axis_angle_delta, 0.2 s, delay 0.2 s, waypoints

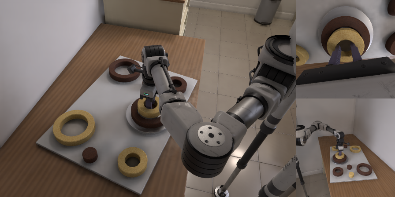R 604 34 78, 0 0 -100, 0 -100 0, 29. Base. Camera 432 614 732, 21 -66 -72, -94 -33 3

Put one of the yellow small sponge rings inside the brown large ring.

position: 0.0 0.0 -2.3; rotation: -0.67 -0.64 0.37 0.1; gripper: 3.4
base: -0.1 0.0 0.0
